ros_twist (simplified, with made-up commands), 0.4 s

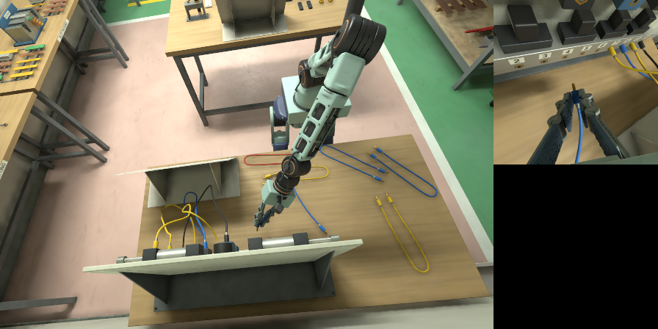R 534 -279 97, 36 -48 -80, -13 -88 46, 13. Base. Camera 740 -250 967, -46 -6 -89, 8 99 -11

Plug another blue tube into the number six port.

twist: {linear: {x: 0.084, y: -0.173, z: -0.038}, angular: {x: -0.41, y: -0.06, z: 0.36}}
gripper: {position: 0.000}
cmd_vel: {linear: {x: 0.000, y: 0.000}, angular: {z: 0.000}}
